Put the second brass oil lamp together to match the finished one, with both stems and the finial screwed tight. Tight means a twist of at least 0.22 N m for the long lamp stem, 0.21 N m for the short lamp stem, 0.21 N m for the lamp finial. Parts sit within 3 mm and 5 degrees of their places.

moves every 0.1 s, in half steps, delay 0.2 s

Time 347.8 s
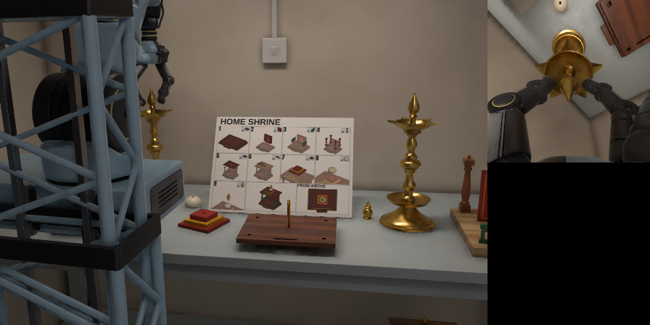C514 R429545653500600500426500433043t500466676i530625657m500532678r470625657e454436548

hold
Rt500501500m500498500
Rt500505500m500495500
hold
Rt500505500m500495500
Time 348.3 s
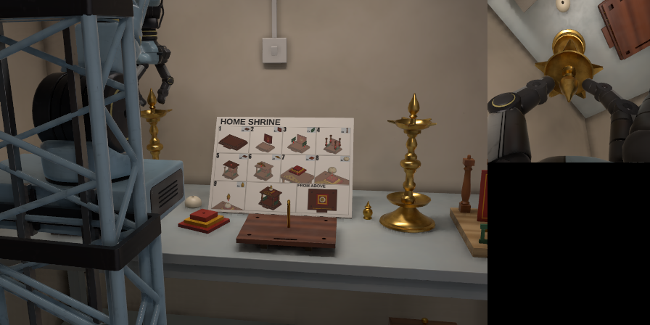C514 R429545653500600500426500432040t500467676i530625657m500530678r470625657e453436548

Rt500505500m500495500
Rt500504500m500495500
Rt500504500m500495500
Rt500501500m500499500
Rt500503499i500499501m500495498r500498501
Rt500506498i500496504m500489496r500493506
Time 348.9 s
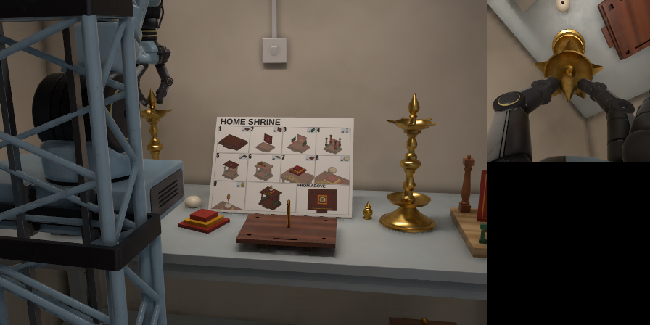C514 R429545653500600500426500432027t500474676i530625657m500523678r470624657e453436548

Rt500509497i500492507m500485495r500493506
Ri500492507r500492506
Rt500509497i500492507m500486495r500492506
Ri500492506r500492506
Ri500493505r500492505
Rr500492505
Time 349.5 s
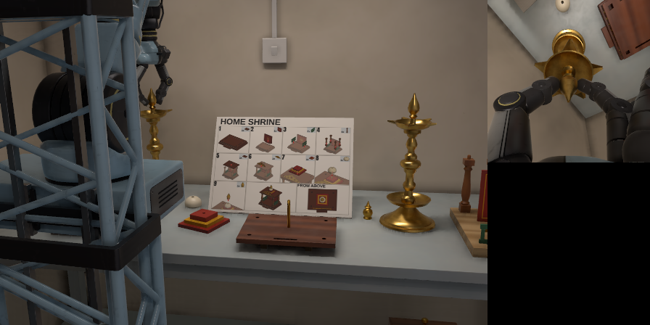C514 R428545653500600500426500432024t500475675i530613667m500522678r470612667e453436548

Ri500499501r500492505
Rr500492505
R502498499500504500500i500501499r500492504
R502498499500520500500
R502498499500538500500i500499500r500496502
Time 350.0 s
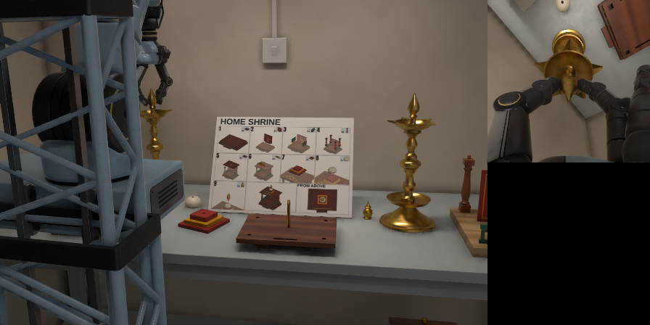C514 R429545653500600500426500433024t500475675i530608670m500522678r470600674e453436548

R504498498500560500500i500497502r500497501
R504498498500578500500i500495503
R502500499500586500500
R503500501500586500500
R500500500500586500500
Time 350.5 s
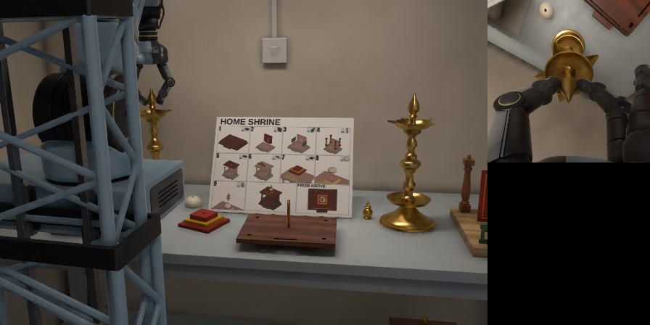C514 R429545653500600500402500482024t500475675i530603673m500522678r470594676e448434547

R502500499500586500500
R501500497499586498500
R500500500499586498500
R500500500500586500500
R503500501500584500500
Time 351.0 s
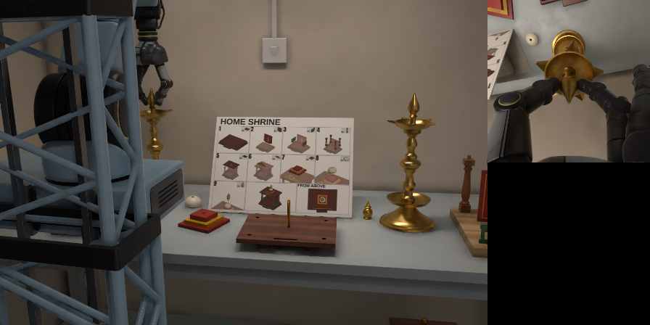C514 R428546652500600500417500556024t500475675i530603673m500522678r470595676e441433547

R501498497500572500500
R499498498499554498500t500507498i500498501m500487496
R502498499500530500500t500508497m500486495
Rt500508498
Ri500499500
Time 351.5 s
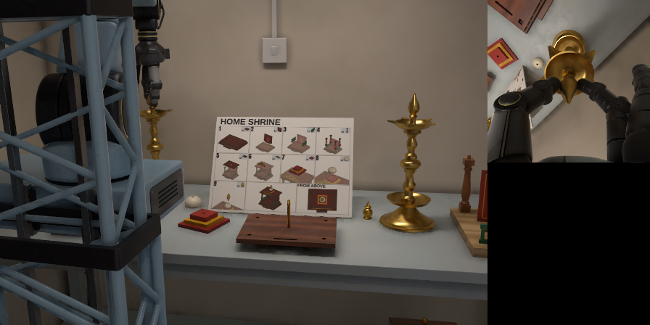C514 R428546653500600500459500591024t500475675i530601674m500522678r470595676e436433546

Ri500499500
Rt500511496m500481493r500502499
Rt500520492i500499500m500468486r500504498
Rt500527488i500498501m500459478r500503499
Ri500497501m500459478r500501500
Rt500527488i500497501m500458478r500498501
Ri500497501
Rr500498501
hold
R502498499500504500500
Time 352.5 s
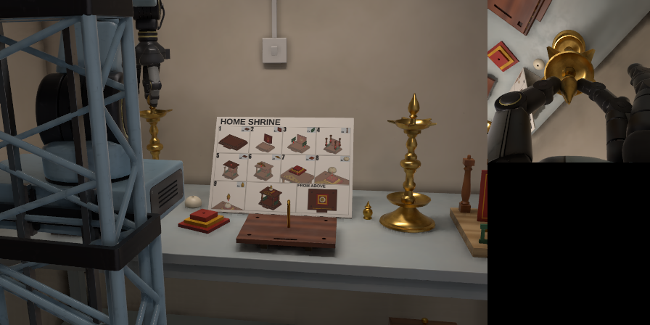C514 R428546653500600500459500591022t500477675i530595676m500521677r470596676e436433546

R500498500500512500500
R500500500499524498500
R500500500499536498500
R502500499500544500500
R502500499500548500500
R502500499500550500500
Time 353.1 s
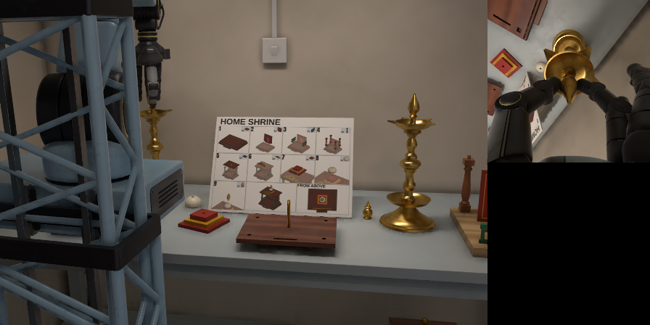C514 R428546653500600500477500597021t500477675i530595676m500521677r470595676e434433546

R500500500500548500500
R500500500500542500500
R502500499500526500500
hold
hold
